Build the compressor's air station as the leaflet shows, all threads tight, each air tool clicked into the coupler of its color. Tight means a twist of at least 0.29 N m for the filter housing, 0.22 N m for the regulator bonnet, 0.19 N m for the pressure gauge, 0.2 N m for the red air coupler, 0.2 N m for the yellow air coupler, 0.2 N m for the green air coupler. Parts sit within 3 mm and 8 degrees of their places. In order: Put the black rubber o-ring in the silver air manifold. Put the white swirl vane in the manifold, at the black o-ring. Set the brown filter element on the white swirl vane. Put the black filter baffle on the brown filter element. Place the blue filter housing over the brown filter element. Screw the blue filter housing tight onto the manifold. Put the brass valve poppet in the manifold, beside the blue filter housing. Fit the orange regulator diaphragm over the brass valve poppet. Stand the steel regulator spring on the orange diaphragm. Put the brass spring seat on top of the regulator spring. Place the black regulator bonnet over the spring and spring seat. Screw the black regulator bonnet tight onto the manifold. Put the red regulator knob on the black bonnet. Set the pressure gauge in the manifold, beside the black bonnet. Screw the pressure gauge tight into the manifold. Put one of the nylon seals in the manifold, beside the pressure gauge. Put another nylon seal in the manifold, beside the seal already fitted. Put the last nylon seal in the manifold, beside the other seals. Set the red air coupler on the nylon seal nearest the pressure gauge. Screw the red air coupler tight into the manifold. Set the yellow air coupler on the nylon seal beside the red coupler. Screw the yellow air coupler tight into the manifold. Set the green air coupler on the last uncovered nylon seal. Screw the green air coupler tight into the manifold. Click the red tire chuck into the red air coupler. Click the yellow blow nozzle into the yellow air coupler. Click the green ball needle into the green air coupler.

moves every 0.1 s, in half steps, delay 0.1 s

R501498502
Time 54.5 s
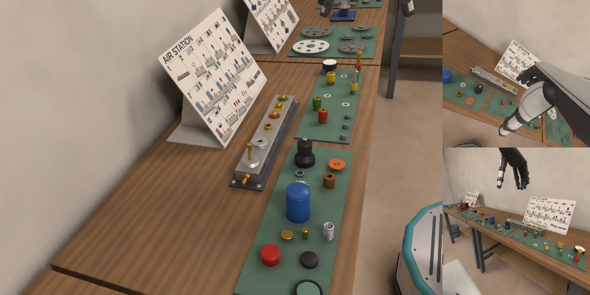C536 R566564446501600500410501544136t521485675i530648677m506649678r482650673l460647646e702505443

B501504501
B504514503
B508527506
R499502496 B512540509
B514549511
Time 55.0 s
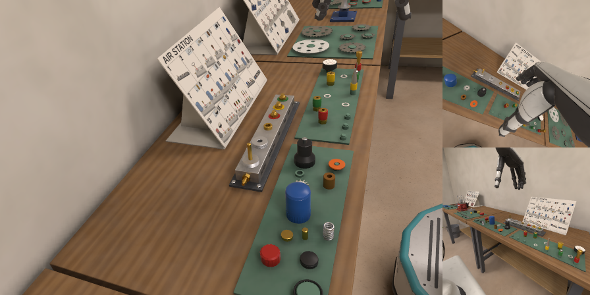C536 R560564439501600499410501543136t521485675i530648677m506649678r482650673l460647646e697505439

B516556513
B516559514
B516557513
B515552512
B512542510
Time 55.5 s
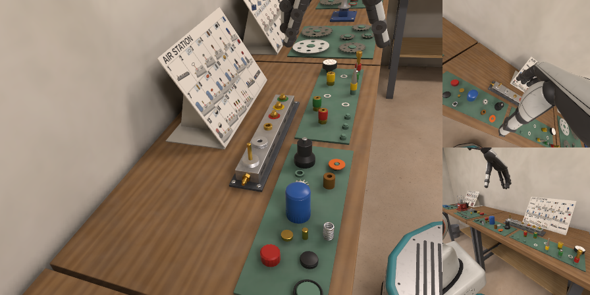C536 R539564408501600500408501539136t521485675i530648677m506649678r482650673l460647646e677505416

B509533508
B505519504
hold
R503498503
hold
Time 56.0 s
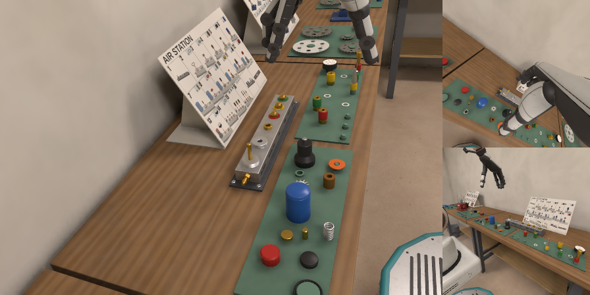C536 R532564396501600500407501537136t521485675i530648677m506649678r482650673l460647646e667505404

hold
hold
hold
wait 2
Ri501500500r500493501l500499500
Ri502500500m501500500r500461498l502479508
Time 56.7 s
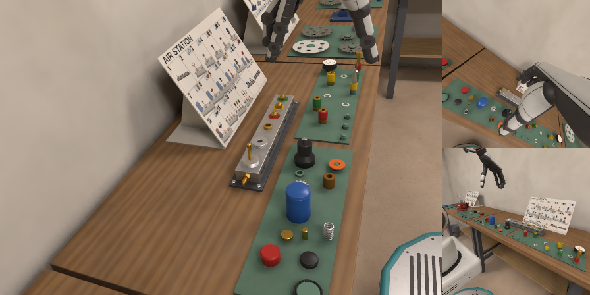C536 R532564396501600500407501537136t521485675i530648677m506649678r482650673l460647646e667505404

Ri503500500m503500500r502417467l507436502
Rr503420431l510413467
Rm502500500r502458431l507437435
Rr501493461l502476444
Ri501500500r501500487l500500472
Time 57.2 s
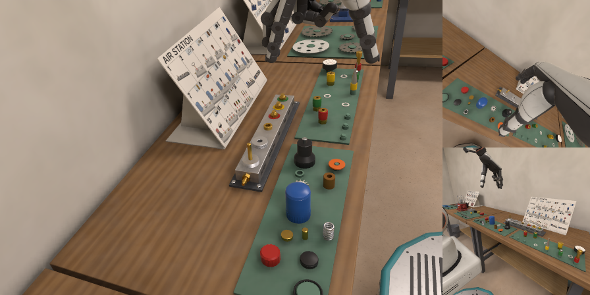C536 R532564396501600500407501537136t521484675i533648677m509649678r485558602l470553601e667505404

Rr501498495
R500502502r500500497l501501496
R500508502r500500498e500508500
R502518501e500520500
R502530501e500534500
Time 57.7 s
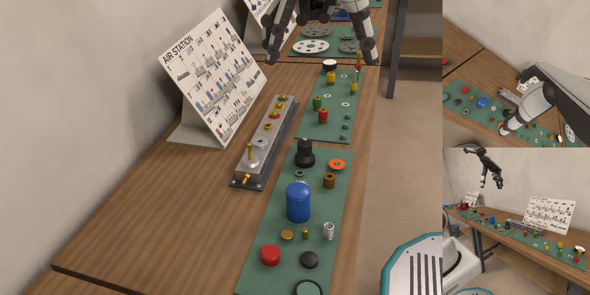C536 R532566396501600500407501537136t521484675i534648677m509649678r486557594l470555585e667505404

R500540502e500540500
R500548500e500542500
R502552500e500542500
R502546501e500542500
R500540502e500540500
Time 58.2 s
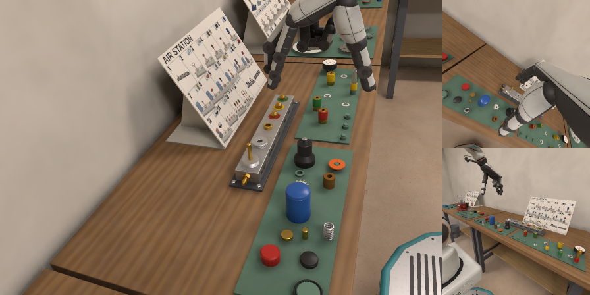C536 R532578396501600500407501537136t521484675i534648677m509649678r486557594l470555585e667515404

R500536502e500540500
R502538501e500540500
R502540501e500540500
R502538501e500540500
R500538502e500540500
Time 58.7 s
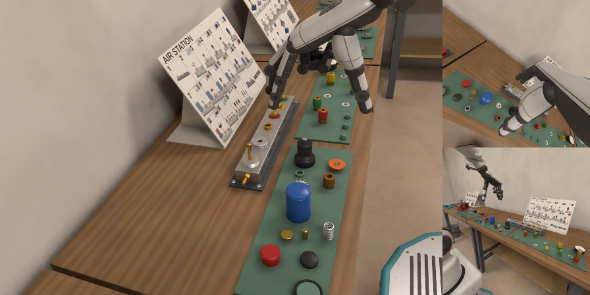C536 R532589396501600500407501537136t521484675i534648677m509649678r486557594l470555585e668526404

R500538502e500540500
R500538500e500540500
R502536500e500540500
R502538501e500540500
R500540502e500540500
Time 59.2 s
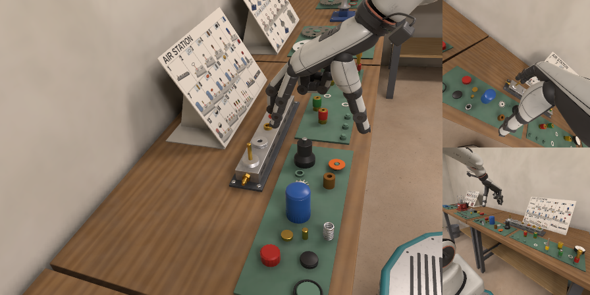C536 R532599396501600500407501537136t521484675i534648677m509649678r486557594l470555585e667537404

R500538502e500540500
R502534501e500540500
R502528501e500542500
R500516500e498528500
hold
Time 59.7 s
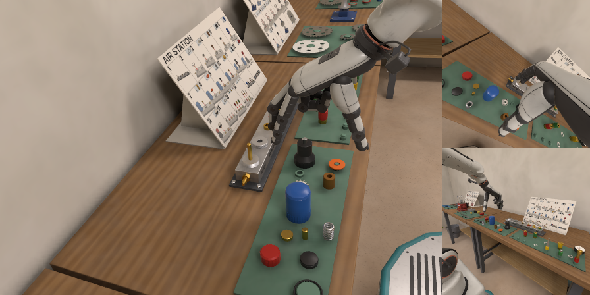C536 R532609396501600500407501537136t521484675i534648677m509649678r486557594l470555585e668549404

hold
hold
hold
hold
R497506488t500504501i500493501m500496500
R493514473t500509501i500488501m500491500
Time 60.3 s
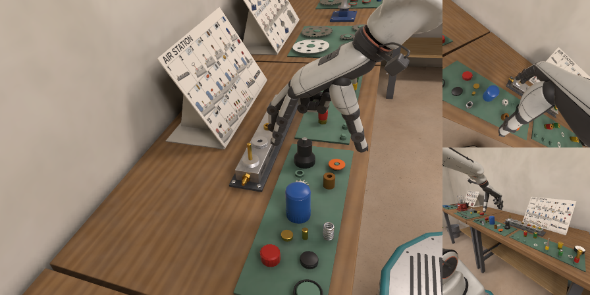C536 R532609396501600500407501537136t521484675i534648677m509649678r486557594l470555585e667550404

R488524451t500511501i500486500m500488500
R482530436t500513500i500489500m500488500
R479536421t500512500i500488500m500488500
R476540411t500512500i500487500m500488500
R476542409t500513500i500488500m500488500
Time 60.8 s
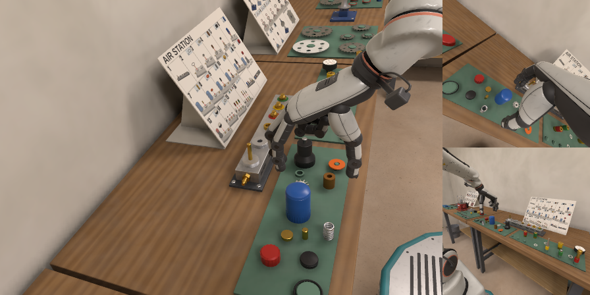C536 R528616381501600500407501537108t522502677i534629678m509633678r486557594l470555585e660549404

R475544407t500512500i500488500m500488500
R475542407t500511500i500495500m500488500
R478542409t500509500i500495500m500489500
R479540413t500503500i500496500m500495500
R479538414t500503500m500497500
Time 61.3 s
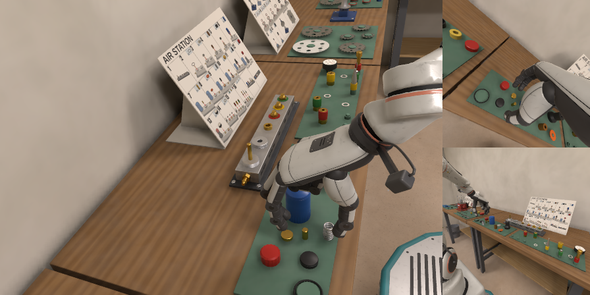C536 R521628356501600501407501537073t522519677i534613678m509613678r486557594l470555585e644549397

R482534426t500501500i500499500l500500499
R487528446t500505500i500498500m500496500r500501497l500501497
R492526467t499500500i500499500m500499500r500500499l501500500
R496524484t500501500i500501500m500501500r500500501l501500501
R499516496498498500500t500499500i500501500
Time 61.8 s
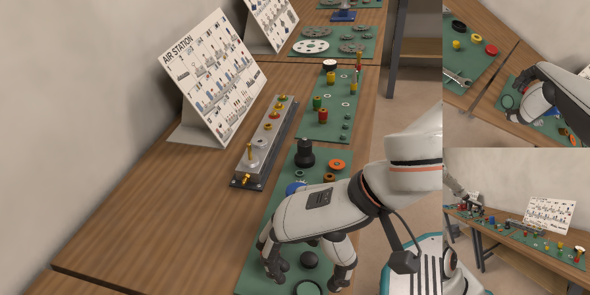C536 R516637338501600501407501537064t522523677i534609678m509608678r486557592l470556583e633552388

hold
hold
hold
hold
hold
hold
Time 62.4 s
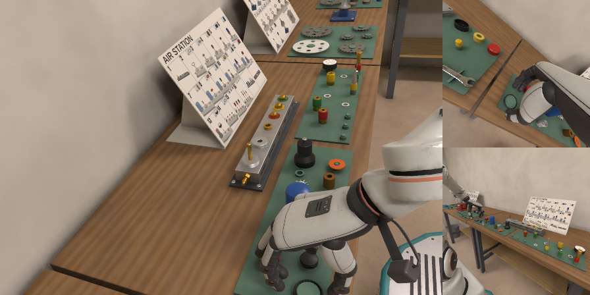C536 R516639337501600500407501537066t521523677i534610678m509610678r486557594l470555585e632552388

R501496504
hold
R502498501
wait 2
R507510502
R509524502
R507528502500500502500
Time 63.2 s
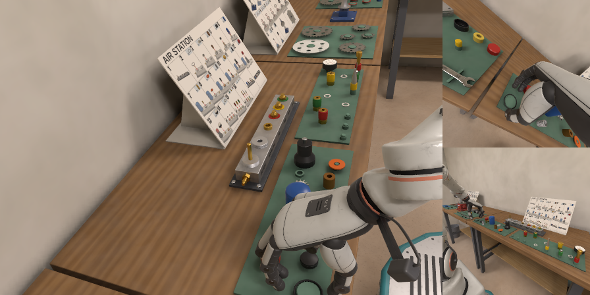C536 R517640338501600500407501537066t521523677i534610678m509610678r486557594l470555585e633552388

R502520501
R502510501
hold
hold
Rt500503500i500497500m500497500
Rt500505500i500495500m500495500
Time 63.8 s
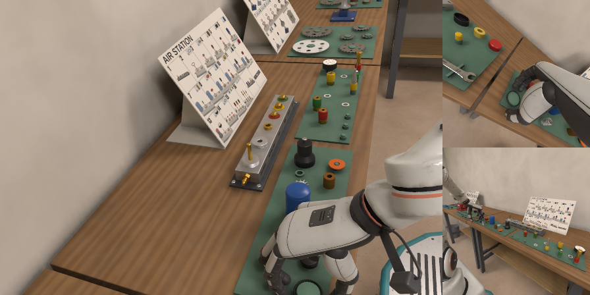C536 R517645338500600500407500537066t521523677i534610678m509610678r486557594l470555585e632552388

Rt500505500i500495500m500495500
Rt500504500i500495500m500495500
Rt500504500i500495500m500495500
Rt500504500i500495500m500495500
Rt500504500i500495500m500495500
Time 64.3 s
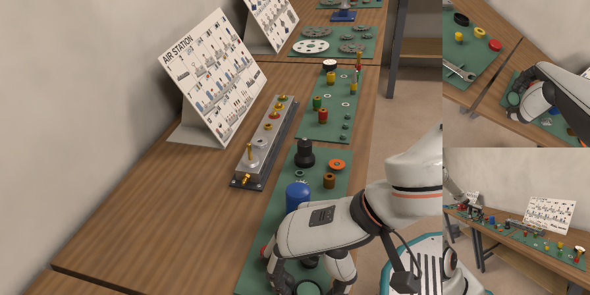C536 R517645338501600500407500537053t522529677i534603678m509603678r486557594l470555585e632552388

Rt500504500i500495500m500495500
Rt500504500i500495500m500495500
Rt500501500i500499500m500499500
Rt500505499i500498499m500499499r500500499l500500499
Rt500509498i499497499m500497498r500500496l500500496
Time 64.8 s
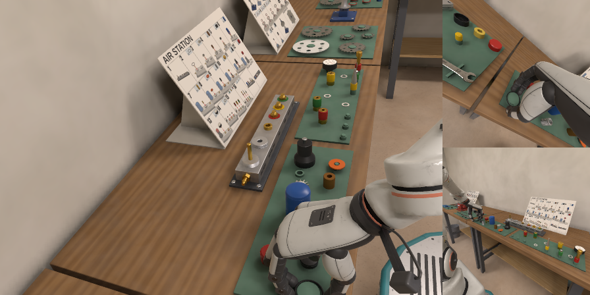C536 R517645338500600500407500537045t522531677i534598678m509598678r486557594l470555585e632552388

Rt500511498i499495499m500495498l501500496
Rr500500496l501501496
Ri499494499r500500496l501501496
Rt501510498r500500496
Rm500495499r500501496l501501497
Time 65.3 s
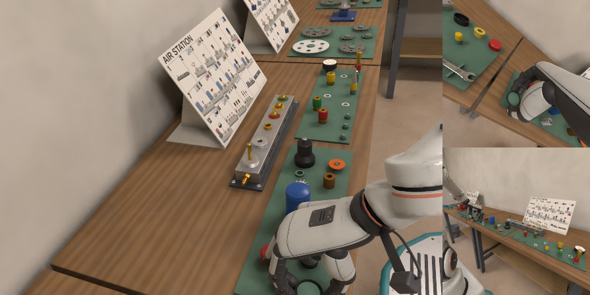C536 R517645338501600500407500537043t521533677i534597678m509598678r486557588l470556579e632552388

Rr500501496l500501497
hold
Rr499501496l500501497
R502496501
R502486501
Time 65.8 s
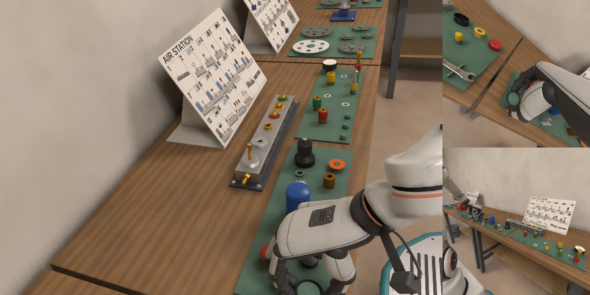C536 R517645338501600500407500537043t521533676i534597678m509598678r486558582l470558574e632552388

R502474500r500502498l500501498
R500464500
R500464502
R500476502r499502499
R502492501
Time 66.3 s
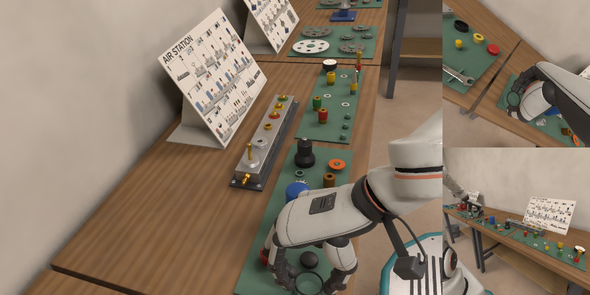C536 R517637338500600500407500537043t521533676i534597678m509598678r486560580l469559572e634551389

hold
hold
R499482506
R499468513
R493466532
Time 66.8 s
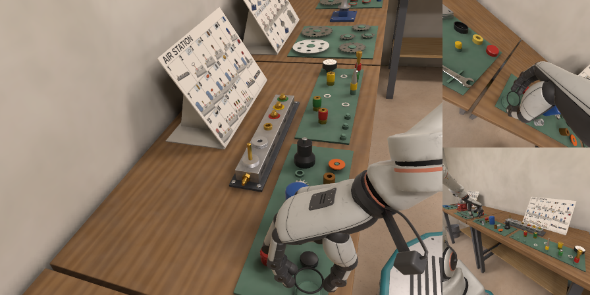C536 R517635338500600500407500537043t521533676i534597678m509598678r485561579l469559572e634551389

R488472554
R483476576
R479478593
R477480602
R478478604500500500500
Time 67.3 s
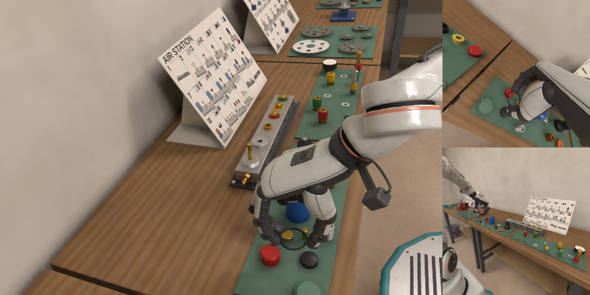C536 R513629357501600500407501536043t521533676i533597678m509598678r485561579l469559572e638550394

R476478607
R476478607
R478478604
R478478606
R479478608
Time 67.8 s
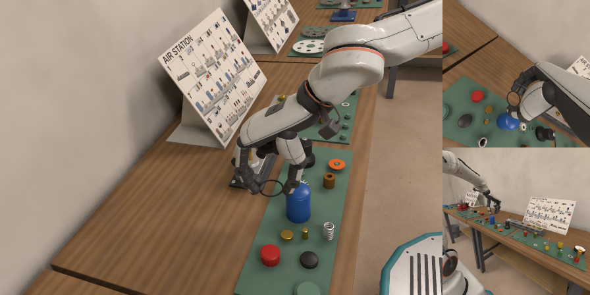C536 R506623385501600499407502536043t521533676i533597678m509598678r485561579l469559572e640549399

R479478608
R477478602
R477482600
R480500589
R482520577
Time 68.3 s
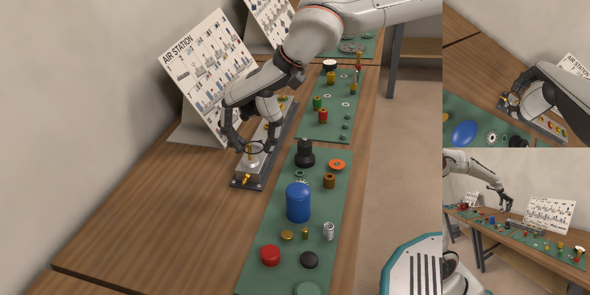C536 R500618413501600499407502536043t521533676i533597678m509598678r485561579l469559572e637550402

R489548550
R497564523
R502560508
R500542502500500502500
R502520500
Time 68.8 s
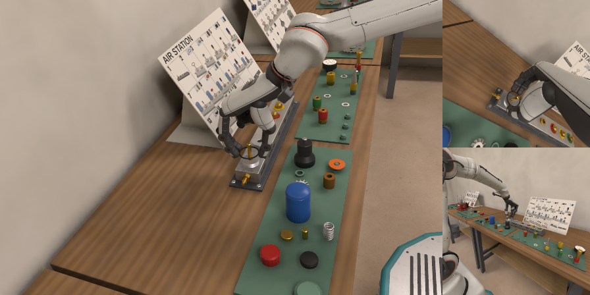C536 R497632423501600499407501536043t521533676i533597678m509598678r485561579l469559572e632551404

hold
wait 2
R502498501
hold
R504500501
R506504501
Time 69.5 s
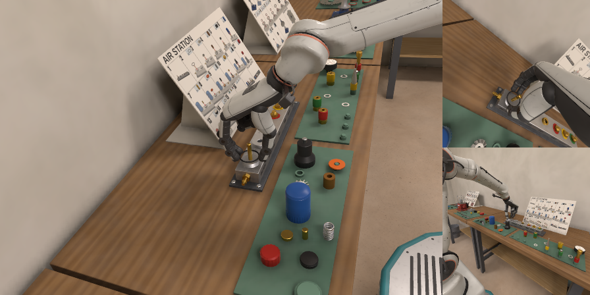C536 R497634423501600499407501536043t521533676i533597678m509598678r485561579l469559572e632551404

R504506501
R502506500
R502508500
R502508500
hold
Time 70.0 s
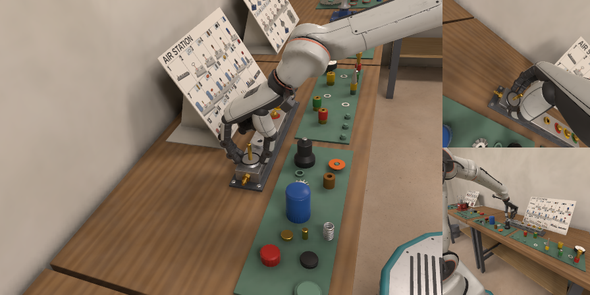C536 R498636423501600499407501536043t521533676i533597678m509598678r485561579l469559572e632551404

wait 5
R502498500
hold
hold
Rt501505499i500497499m500497499
Rt500499500i500499500m500499500
Ri500501500m500501500
Rt500499500i500502500m500502500
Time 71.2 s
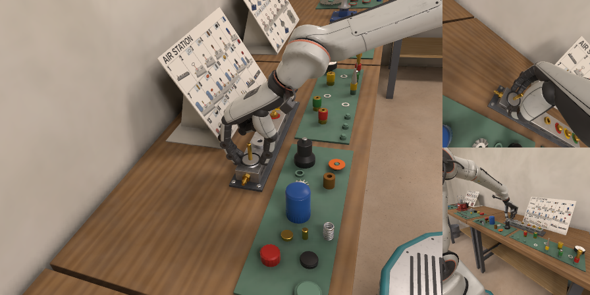C536 R498636423501600499407501536044t521532676i534597678m509598678r485561579l469559572e632551404

Rt500498500i500503500m500503500
Rt500497500i500503500m500503500
Rt500494500i500508500m500508500r500498505l501498505
Rt500496500l500498504
Rm500504500r500497509l501497508
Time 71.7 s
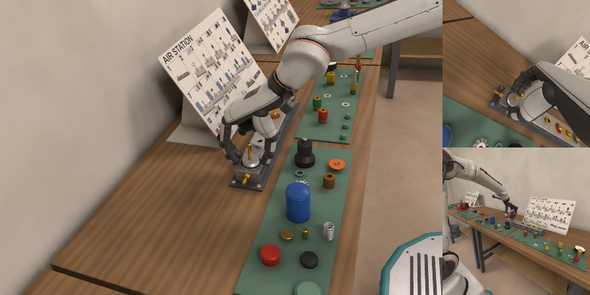C536 R498636422501600499407501536053t521528676i534603678m509603678r485560580l469559573e632551404

Rr500499506l501499504
Rr500500505
Rr500500503l501500502
Rr500500503
Rr500500503l500500502
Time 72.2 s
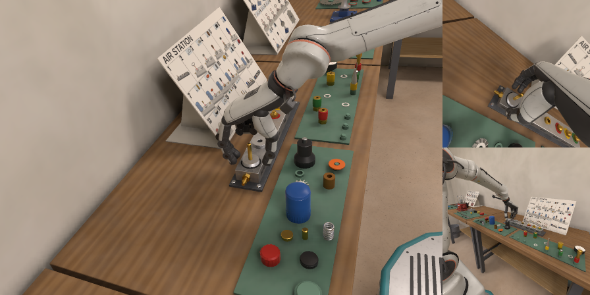C536 R498636423501600499407501536060t521526676i534607678m509607678r486558590l469556580e632551404

R502494501r500499502l500500503
R502486501r500499502
R502472500
R502460500
R502452501
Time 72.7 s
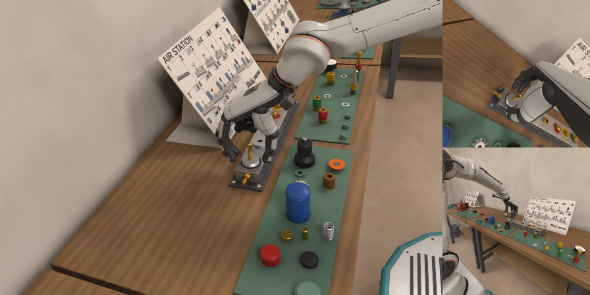C536 R498633423501600499407501536060t521526676i534607678m509607678r486557594l469556584e633551404

R502448501
R502450501
R502460500
R502476500
R502490500
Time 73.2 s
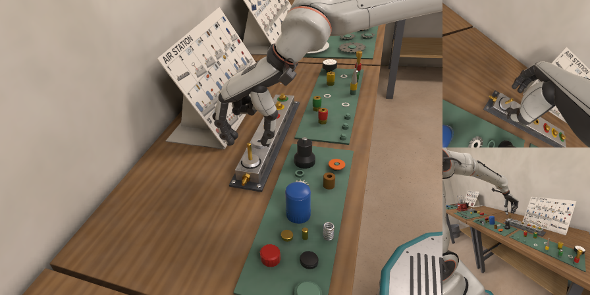C536 R498621423500600499407501536060t521526676i534607678m509607678r486557594l469556584e634550404

hold
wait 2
Rt500499500i499502500m500499499
R502498501t500490502i497512502m499486493
Rt500478502i494524502m498468472
Rt501466500i491533499m500459446
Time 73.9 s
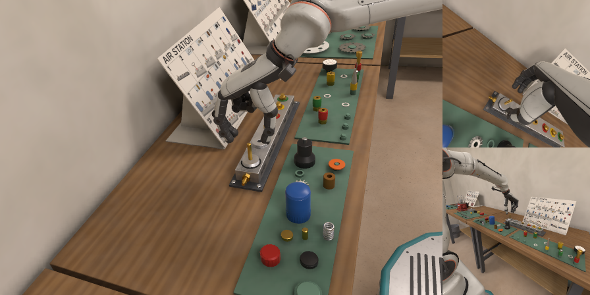C536 R498620422501600499407501536063t521523677i533612679m508603676r486557594l469556584e634550404

Rt501474498i492522497m502472440
Rt500481497i494515496m502489465
Rm501499485
Rm500500495
hold
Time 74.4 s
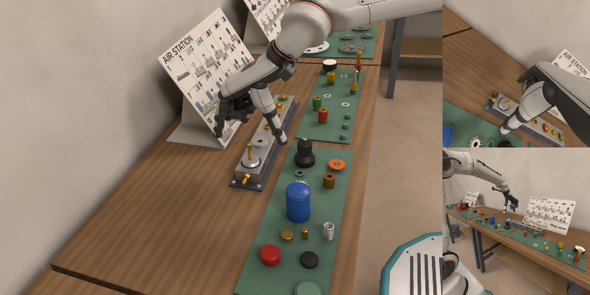C536 R498620423501600499407501536098t521485675i522646677m509561610r486557594l469556584e634550404

hold
R508498498500496500500t500508502i500495502m500500499
R513500495500490500500t500514502i500489502
R522500490500482500500t500515501i500490501
R529502485500476500500t500511500i500490500
